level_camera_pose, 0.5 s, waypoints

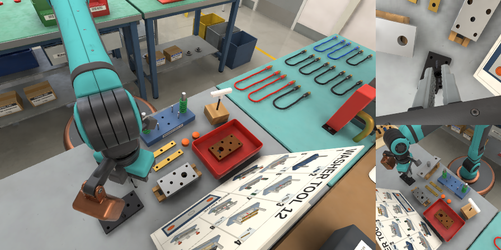R -106 463 201, 1 100 0, 95 -1 -31, 12. Camera 575, 5 77 63, 100 -6 0
R474616300501600500595499469012

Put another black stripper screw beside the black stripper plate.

R462616293500600500569500428000
